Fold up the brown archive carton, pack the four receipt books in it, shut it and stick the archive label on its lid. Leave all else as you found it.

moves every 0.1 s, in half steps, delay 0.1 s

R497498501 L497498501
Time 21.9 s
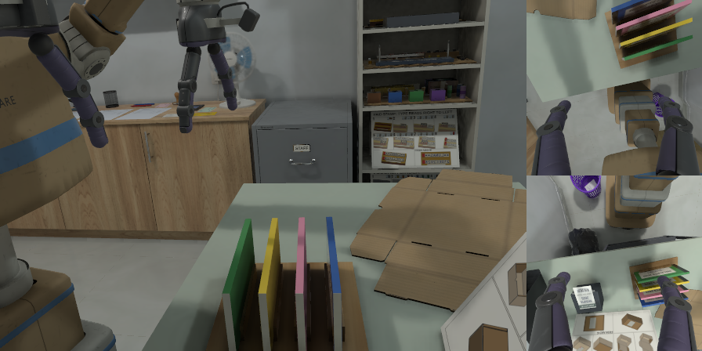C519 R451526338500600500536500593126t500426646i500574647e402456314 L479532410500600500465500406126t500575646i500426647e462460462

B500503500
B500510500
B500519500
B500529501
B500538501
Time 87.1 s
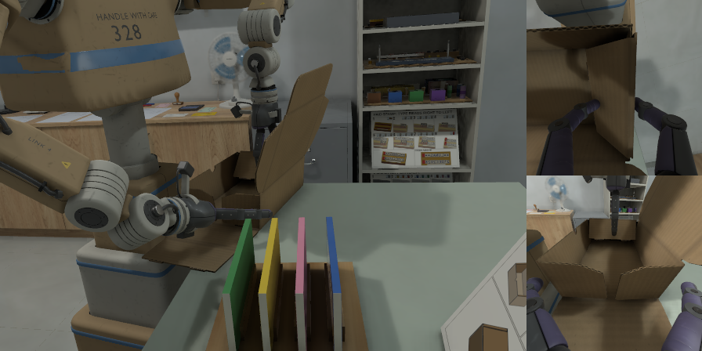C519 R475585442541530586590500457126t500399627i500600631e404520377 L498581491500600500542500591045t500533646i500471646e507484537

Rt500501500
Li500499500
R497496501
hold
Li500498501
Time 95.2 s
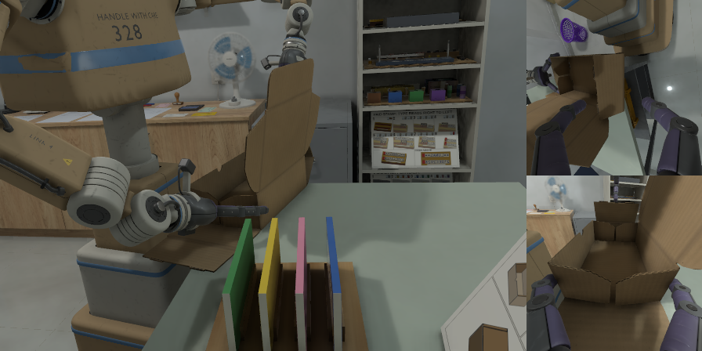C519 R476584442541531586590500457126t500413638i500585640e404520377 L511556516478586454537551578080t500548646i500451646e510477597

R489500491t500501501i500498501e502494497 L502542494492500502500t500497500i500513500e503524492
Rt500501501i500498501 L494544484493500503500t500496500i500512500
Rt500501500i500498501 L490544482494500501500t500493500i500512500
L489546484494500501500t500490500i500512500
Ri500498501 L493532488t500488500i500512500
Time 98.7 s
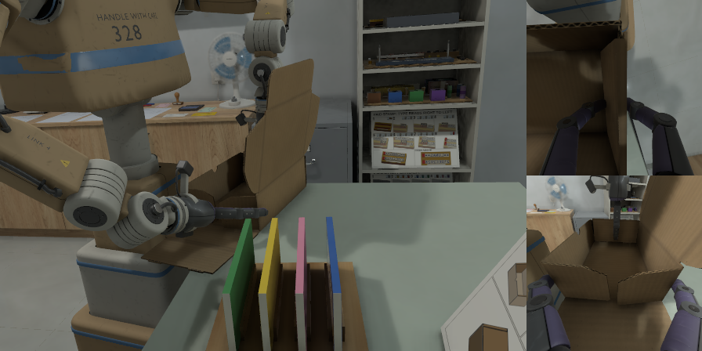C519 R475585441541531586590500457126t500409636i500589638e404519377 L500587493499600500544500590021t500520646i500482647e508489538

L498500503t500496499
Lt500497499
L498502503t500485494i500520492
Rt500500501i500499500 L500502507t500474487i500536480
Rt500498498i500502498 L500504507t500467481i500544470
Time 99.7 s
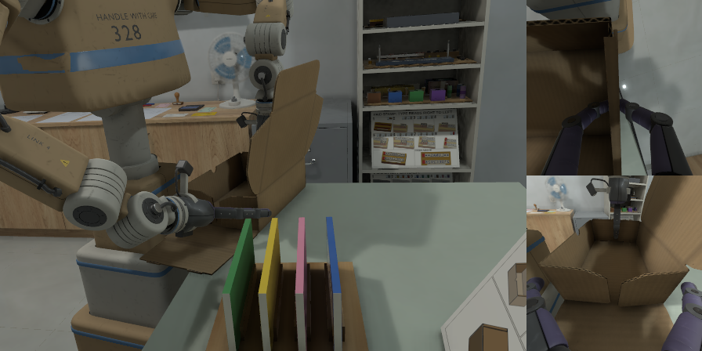C519 R475584442541531586590500457126t500399627i500600630e404519377 L500588493499600500544500590002t500511643i500492643e507490538

R472484440492500505500
R470482436492500505500t500501500 L499504502
R480486454493500503500
R490492479
hold
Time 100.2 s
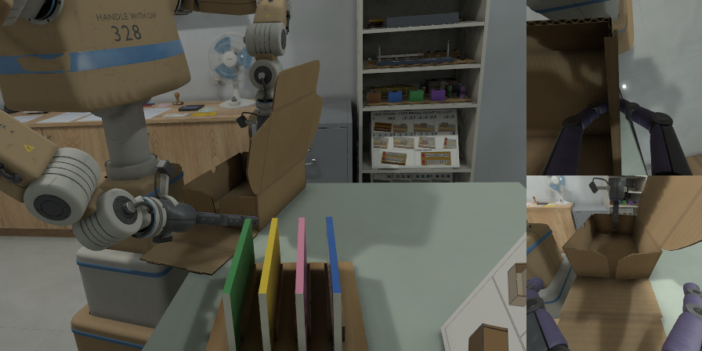C519 R469582428541537584590500456126t500400627i500601629e398512372 L500588493500600500544500590002t500511643i500492643e507490538

hold
R499496502t500502503i500499501
R493488496t500513511i500487508
R488478490
R487470491t500512510i500488508
R489466495t500511508i500490507
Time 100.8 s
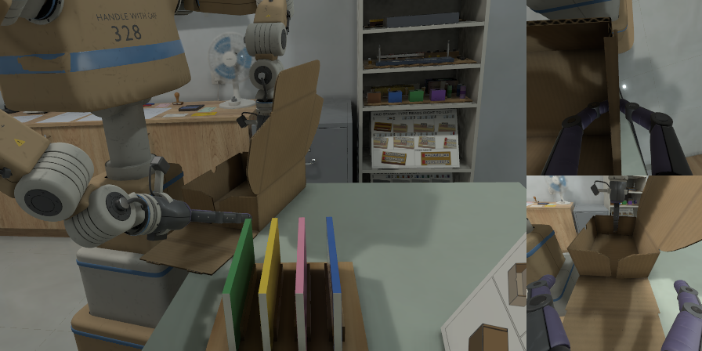C519 R467579426541537583590500456126t500411637i500591636e397510371 L500588493500600500544500590002t500511643i500492643e507490538

R491462499t500511507i500487508
R493460500497500501500t500512506i500486508
R496462507t500510503i500487505
R501464517499498502500i500489503
R513466535499498502500t500504500i500488501
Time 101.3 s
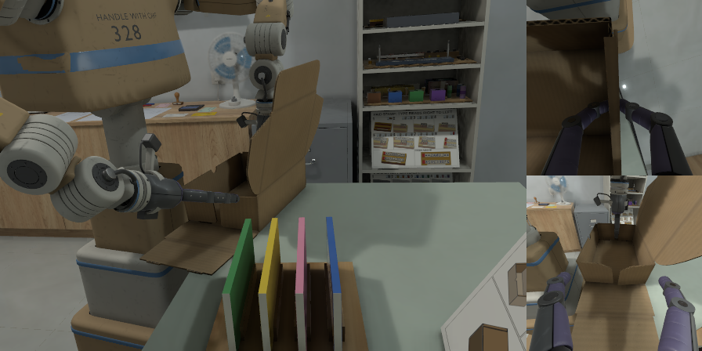C519 R466570426541539583590500456126t500428646i500573646e392504369 L500588493500600500544500590002t500511643i500492643e507490538

R526470552496500502500t500502500i500487500e522500500
R537482576t500504500i500494500e537514505
R548490597497500501500t500510500i500495500
R554496605497500501500t500507501i500494501
R557494608496500502500t500513503i500475501
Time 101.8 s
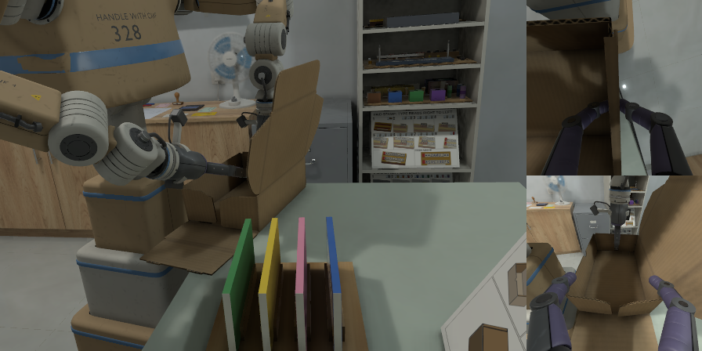C519 R475566444539541582590500457106t500437646i500560647e398506369 L500588493500600500544500590002t500511643i500492643e507490538

R557494608496500502500t500501500i500499500
R555494604t500500499
R555498604497502501500t500498499i500505500e580536549
R549502598t500500499i500506499e575530553
R544504592e569530556
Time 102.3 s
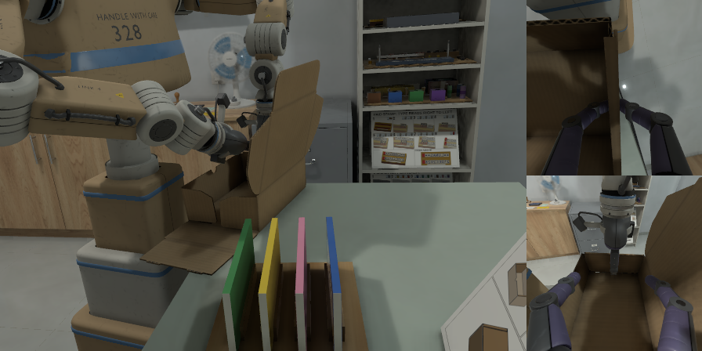C519 R490566470539543582590501457097t500441647i500554647e418517379 L500588493499600500544500590002t500511643i500492643e507489538

R538508586i500504499e561528558
R534514574
R529516563
R517510537
R504502512
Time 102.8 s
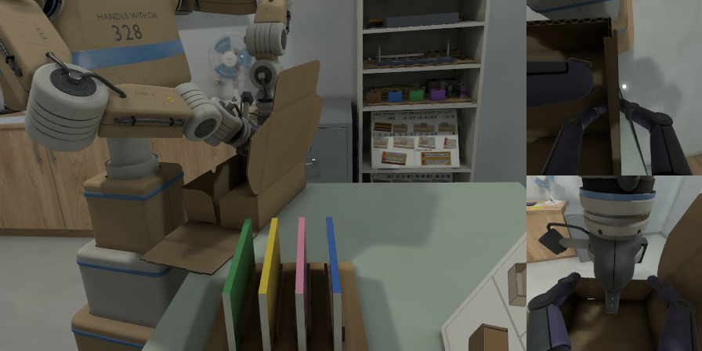C519 R499569490539543581590501457100t500442646i500558647e433524393 L500588493499600500544500590002t500511643i500492643e507489538

hold
R497498501
hold
hold
R500506504498500499500 Lt500478488i500529483
R499516509496498500500 Lt500483492i500522489
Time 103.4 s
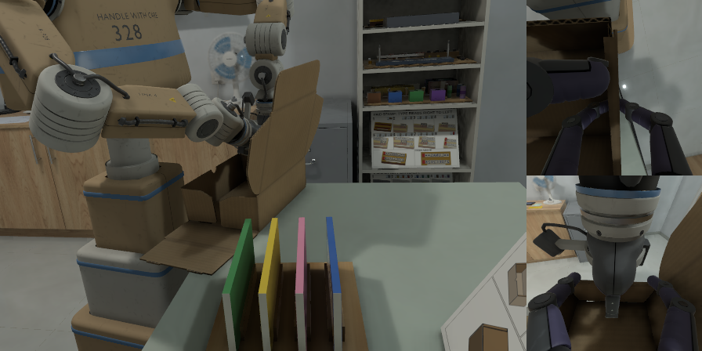C519 R499569490539544581590500456100t500442646i500558647e433525395 L500588493499600500544500590002t500511643i500492643e507489538

R500520507 Lt500489496i500514495
R498520503 Lt500491497i500510497
R497516501 Lt500493498i500507498
R497518501 Lt500494498i500505499
R497522501497500501500 Lt500495499i500503500
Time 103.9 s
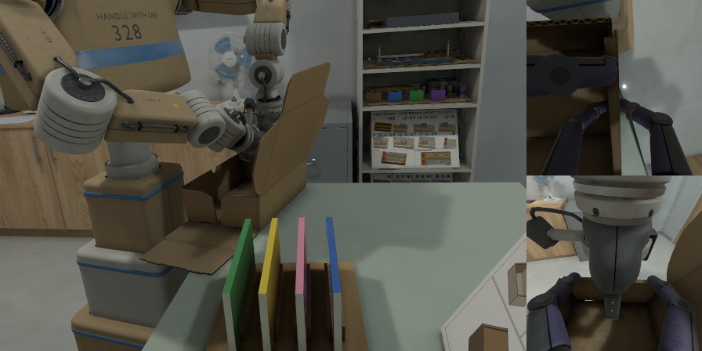C519 R500573491538544581590500457101t500441646i500558646e434526397 L500588493500600500544500590004t500512644i500491644e507489538

R497526498 Lt500496499i500502500
Lt500497499
R494526498 Li500502499
Rt500502501
Lt500497499i500501500
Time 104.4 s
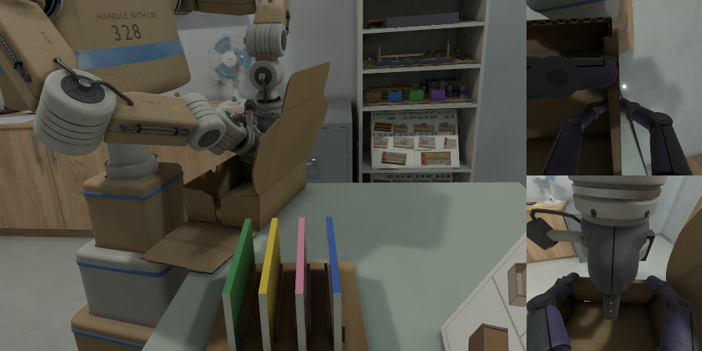C519 R500573491538542582590500457101t500440646i500557646e434526397 L500588493500600500544500590006t500512644i500490645e507490538

Rt500503501i500502501 Lt500498500
Lt500499500
Lt500501500i500499500
Lt500502500
Rt500504501i500502500
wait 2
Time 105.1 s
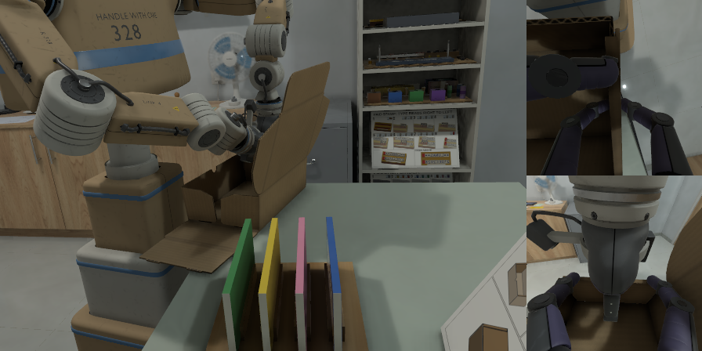C519 R500573491538542582591501458101t500441646i500558647e434527397 L500589493499600500544500590010t500515645i500489645e507490538

Ri500502500
R494522498
R494506498t500504501
R494492498
R494496498 Lt500499500
R494504498t500502500
R496510500t500505500i500490501 Li500500499
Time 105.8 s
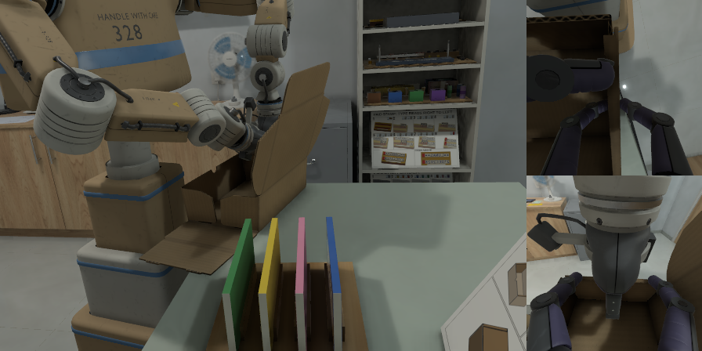C519 R499572491538545581590500457099t500444647i500559647e434526396 L501589493499600500544500590010t500515645i500488645e507490538

R497514501t500510500i500481501
R498516499t500513500i500477501
R498520499t500509500i500484500
Rt500504500i500495500
Rt500501501i500502500
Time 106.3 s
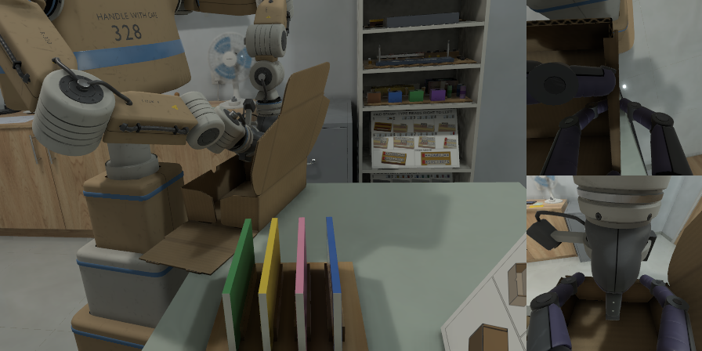C519 R499573491538543582591501458081t500448646i500545648e433527397 L500588493499600500544500590010t500514645i500488644e507490538

Rt500499500i500505500
Rt500498500i500507500
R495520497t500496500i500509500
R495522497
R495524497i500510499
R495526497t500496500
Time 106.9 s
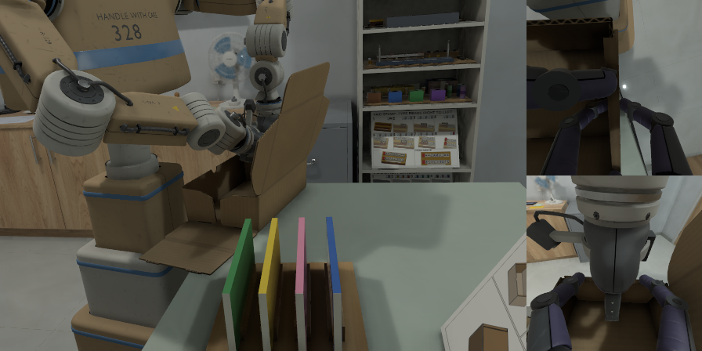C519 R500573491538542582591501458082t500447647i500546648e433527397 L500589493499600500544500590010t500514645i500488644e507490538

R496528495t500495500
Ri500510499
hold
hold
R491498492t500494500i500513500e503488488 Lt500512500i500486501
R487468483t500488500i500519500 Lt500517501i500482502
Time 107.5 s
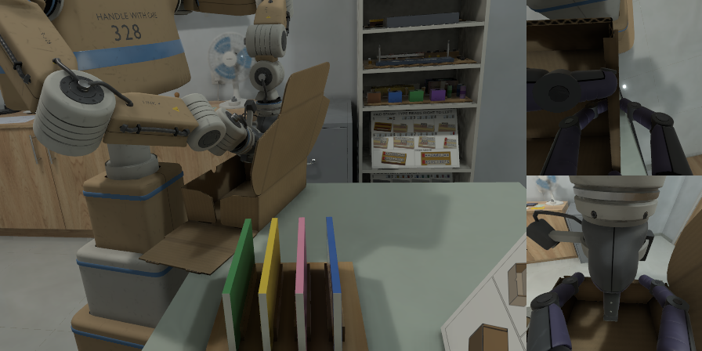C519 R500573491538542583591501458082t500447647i500545647e434527397 L500589493499600500544500590010t500514645i500488644e507490538

R477452462492502502500t500482500i500524500 Lt500515501i500482502
R465450440489500502500t500485500i500518499 Lt500508501
R454466419482494505500t500490499
R453478411477488507500 L498492503498500499500t500502500
R448484403472484511500t500499499e479426447 L501466506494500501500
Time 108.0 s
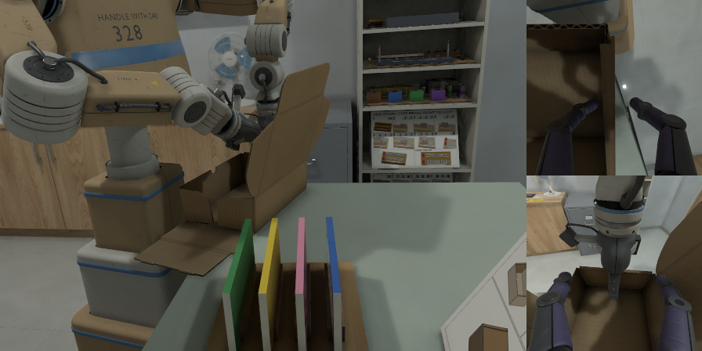C519 R493565478536551578591500458126t500426647i500573647e429518385 L500588493499600500544500590046t500531646i500469647e507490538

R443488400471480512500e479424451 L503434507490498505500
R445490401471480512500 L500412504480484513500
R446490402471478512500 L499408502474466519500e529464585
R447488405469474508500 L499430494475452524500e521480575
R447492412467466507500 L498462489481444526500
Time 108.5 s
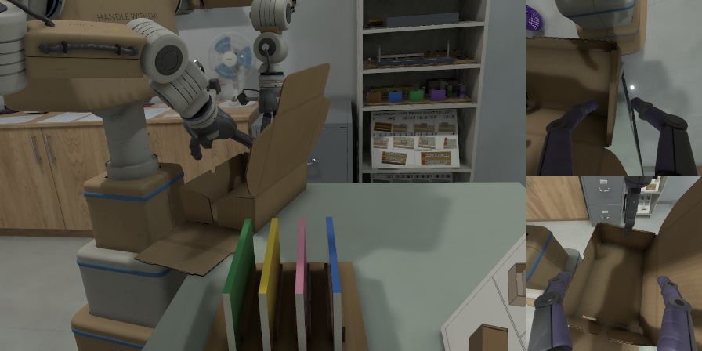C519 R479563452520572567596499473126t500425646i500574647e422501373 L501572493493599487532515593048t500533646i500468647e513482551

R447494419466454505500 L497484486486440529500
R448498429463444502500 L497492486488438530500
R448500433462440500500 L494494487488438530500
R445506437462438497500e526458507 L491496485491438530500
R447510450470446481500e491468492 L488516478496438528500
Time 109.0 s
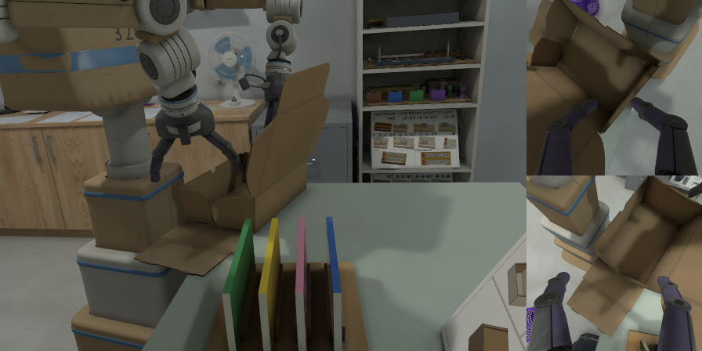C519 R465563431496589545599497513126t500425646i500574647e423489371 L500567489482593467476528593048t500533646i500468647e515487564

R449514461478452464500e447488478 L486540470503438528500
R452518467485456453500 L484550466507438530500
R454520471488456448500 L484554466508440529500
R456520472489456443500 L488560474508448524500
R456518472491458444500 L494560484507460519500
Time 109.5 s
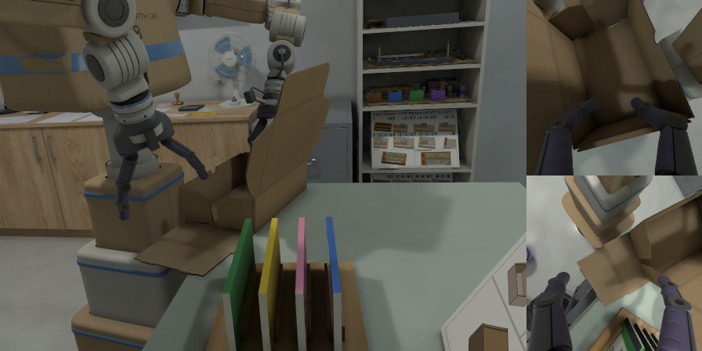C519 R453568419512595527579474555126t500425646i500574647e406487366 L497577481479589459425512565048t500533646i500468647e512500562

R456518472491458444500 L495554492506470513500e485534483
R459516471490462449500 L498548496504478509500
R473508478493476467500 L498538496
R491502492498490485500 L500530500500496500500
L500520504
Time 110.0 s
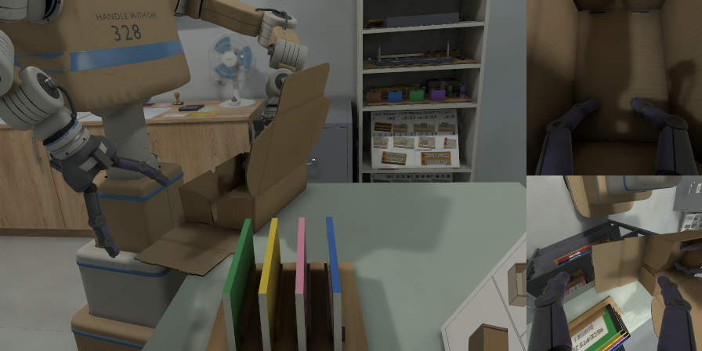C519 R444572412542586529540454579126t500425646i500574647e372484368 L495590477479588457410500544048t500533646i500468646e508509558

hold
R500498500 Lt500497500i500505500
Lt500492499i500512498
R498502496 Lt500486498i500519496
R489524472497500505500 Lt500484497i500521495
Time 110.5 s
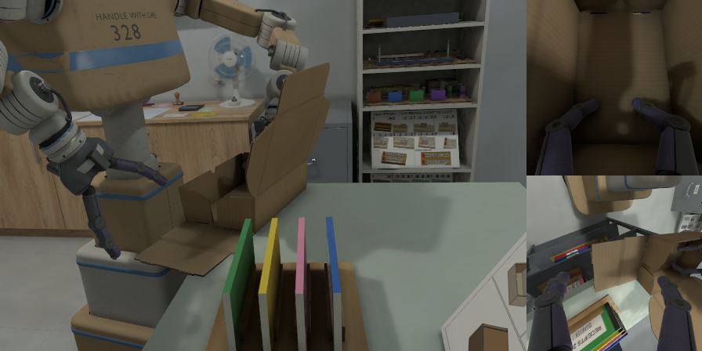C519 R444572412544585530538453579126t500425646i500574647e371484369 L496590477479588457410500544048t500534645i500469645e508509558

R478546446495500511500 Lt500486498i500514497
R474556429496498514500 Lt500503502i500484504
R476556423495498516500
R475560425495498516500 Lt500505503i500483504
R474564433494498513500 Li500486503
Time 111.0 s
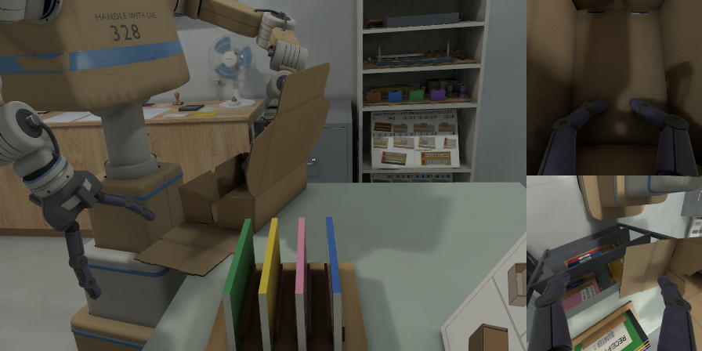C519 R439584398536589528542458581126t500425646i500574647e373485368 L495590477477588458410498544035t500531645i500480644e508509557

R485570457495500508500 Li500486503
R500570486 Lt500502502i500486503
R511568502 Lt500502502i500485503
R515558510 Li500485503
R518534521 Li500484503
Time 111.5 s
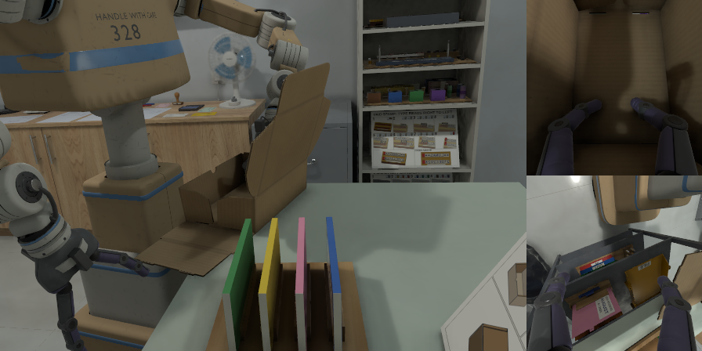C519 R437602388529592526544463582126t500425646i500574647e382493367 L495590477478588458410498544043t500533646i500473645e508509558

R518510531 Li500484503
R521496535 Li500484503
R520490532500500500500 Li500483503
R514472523 Li500483503
R507454512 Li500482503
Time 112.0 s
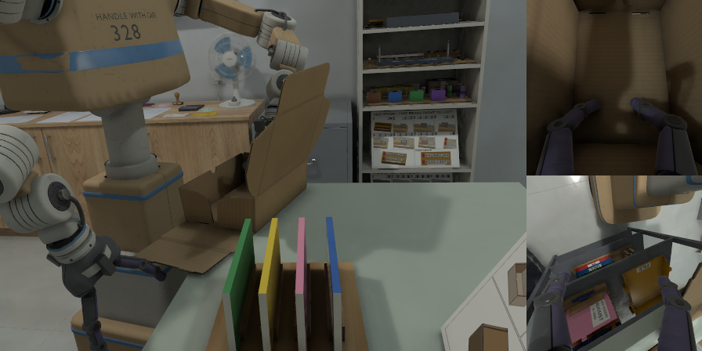C519 R442606395529592525544463582126t500425646i500574647e388497367 L495590477478588457410499544044t500532646i500471646e508509558

R502442508 Li500481503
R505438510
R509434520i500501499 Li500480502
R514432526
R519436529504498500500i500502499 Li500480502
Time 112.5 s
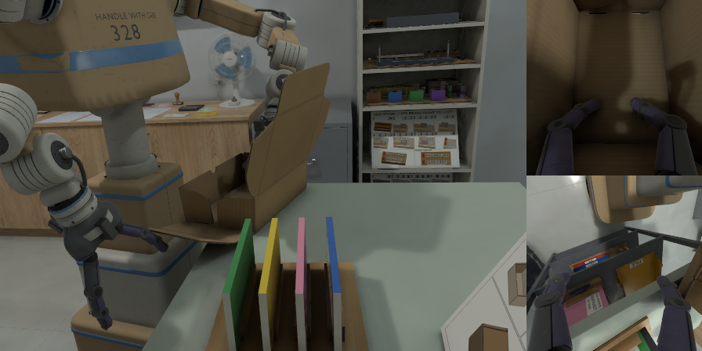C519 R444593398530592525544463582126t500425646i500573647e383491366 L495590477478588457410499544045t500532646i500470646e508509558

R526446531513496501500 Lt500503501i500481502
R536464533531492503500i500503499
R544480531544488502500e545508496
R533488519533490500500
R515494507514496500500
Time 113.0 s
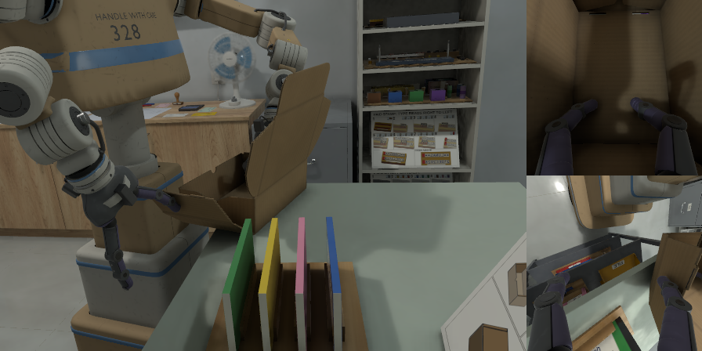C519 R451581406527586544540449576126t500425646i500573647e387490366 L495590477479588457410499544048t500532646i500468646e508509558

Ri500503499
hold
Li500482502
Li500483503
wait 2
R501500503
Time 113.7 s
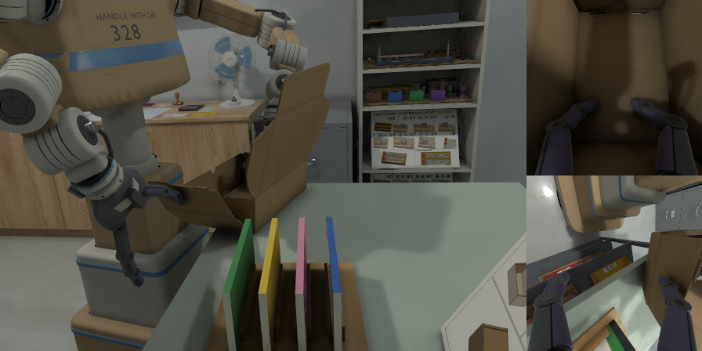C519 R453581407526583549539444573126t500425646i500574647e390490366 L496590477479588457410500544048t500533646i500468646e508509558

hold
hold
hold
R504490509501500498500t500513501i500489500
R508484517504500498500t500513500i500488500
R512482522507500497500t500511500i500489500
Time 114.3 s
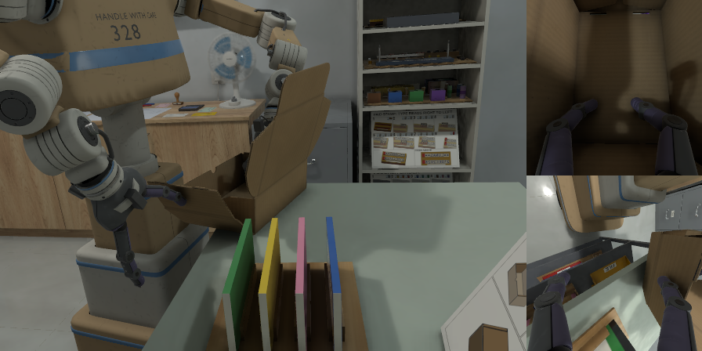C519 R453581407526583550539444573126t500428646i500571647e390490366 L496590477479588457410500544048t500533646i500468647e508509558

R514484523507500497500t500507499i500491499
R512484522507500497500t500506500i500490499
R512484522508500495500t500506500i500490499 Lt500502501
R512482522508500495500t500506500i500489500
R513482520507500497500t500507500i500488500 Li500483502
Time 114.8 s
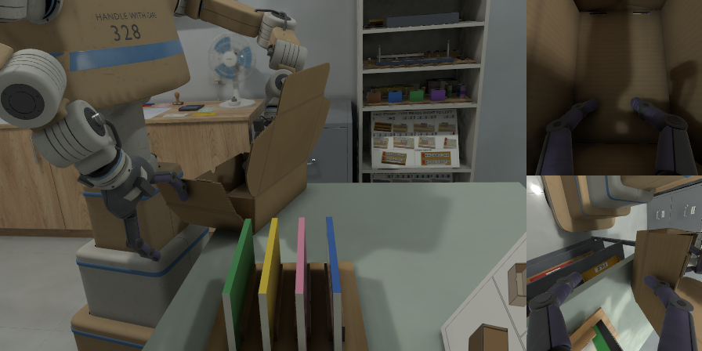C519 R457577412529579555537438569091t500444646i500551647e390491366 L496590477479588457410500544048t500533646i500468647e508509558

R514484519507500497500t500508500i500488500
R514486519507500497500t500508500i500488500
R509490513504500498500t500508500i500488500
Rt500508500i500488500
Rt500508500i500488500
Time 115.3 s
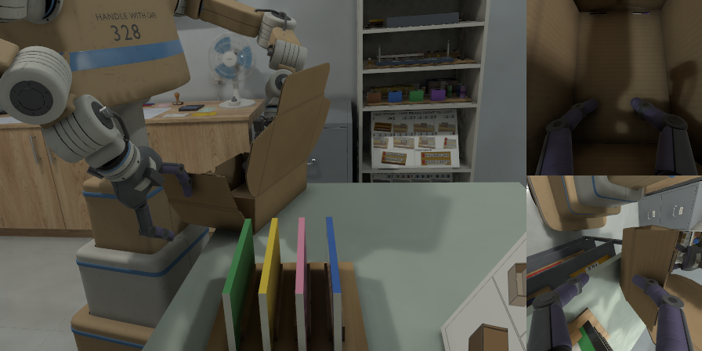C519 R460574417531575559535434566061t500455646i500533647e392491366 L496590477479588457410500544048t500533646i500468647e508509558

Rt500511500i500489500
Rt500512500i500495500
Rt500512500i500497500
Rt500512500
Rt500503499i500494498
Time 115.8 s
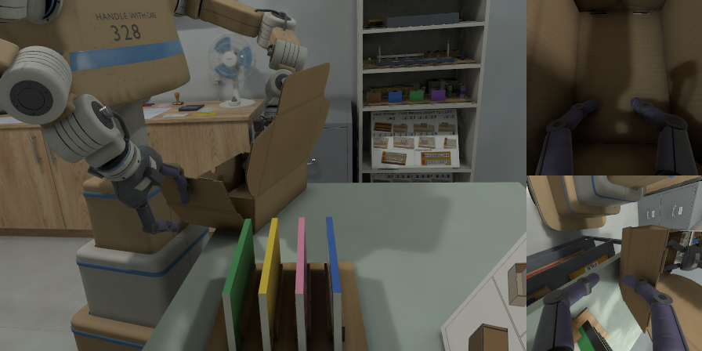C519 R460573417531575559535433566031t500471646i500519647e392491366 L496590477479588457410500544048t500533646i500468647e508509558

Rt500513495i500478491
R501496506t500523489i500465481 Lt500501501
R517490522501500498500t500525488i500467479
R531484544505500496500t500494504i500520508
R536482556507500497500i500525510
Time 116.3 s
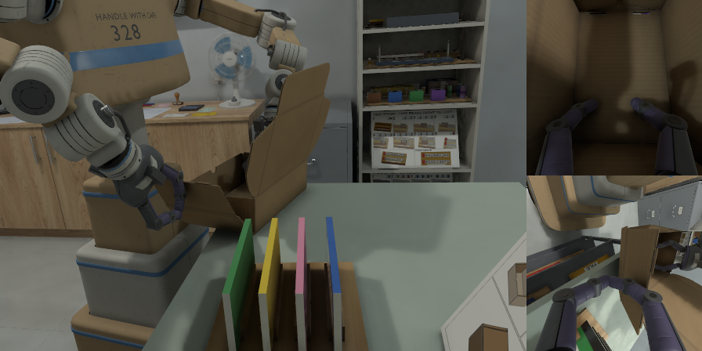C519 R461573418531574559535433566000t500488641i500498638e392491366 L496590477479588457410500544048t500533646i500468647e508509558

R531486560507500497500t500494504i500529510 Li500484502
R527488558i500522505 Lt500501500
R524492551504500498500e536506504
R521500544505500496500e530510505
R517508540i500503500
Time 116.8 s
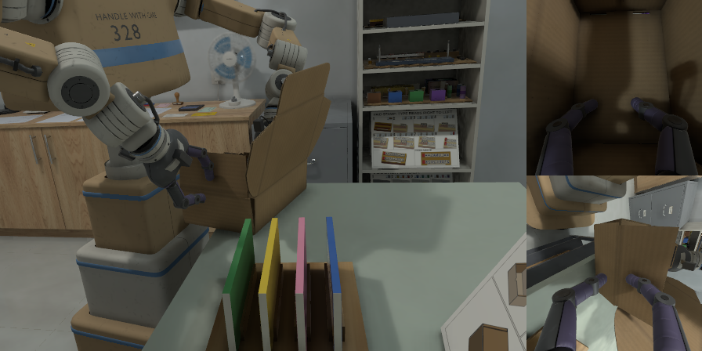C519 R469570432533571563533429562029t500481646i500527648e401494367 L496590477479588457410500544049t500533646i500468647e508509558

R515514533492500505500i500503501
R510520525477500514500i500503501
R507518519461500520500i500501501 Li500484502
R505516515451500525500i500500501
R504516512448500526500i500497501
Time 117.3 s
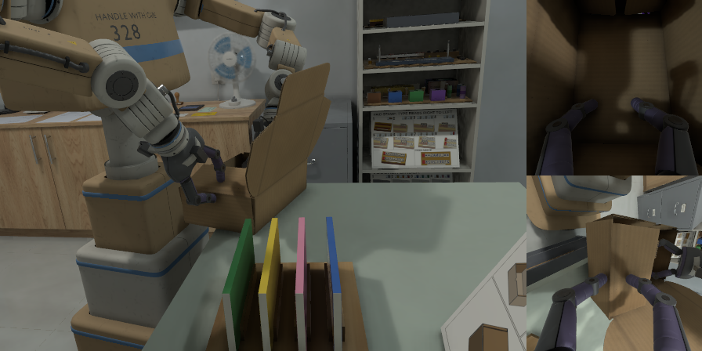C519 R473574439528580553538440570028t500481646i500525647e414496369 L496590477480588457410501544049t500533646i500468647e508509558

R505520510447500528500t500505498i500490497 Lt500500501
R503526507447500528500i500489496e639474591
R504532505450500527500i500488497
R502534504461500520500i500492498
R501534503476500511500t500505499
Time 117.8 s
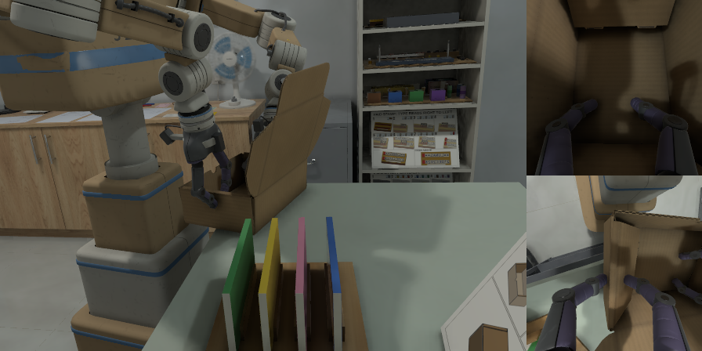C519 R474579440507599514546484587020t500483645i500519645e445491387 L495590477479588457410500544049t500533646i500467646e508509558

R498536503486500508500t500507498e533510545 Lt500501501i500485502
R498534503488500507500t500508498i500495499e529502540
Rt500509497i500493498e519498526
R499508502t500509497i500492498
Rt500510496i500491498
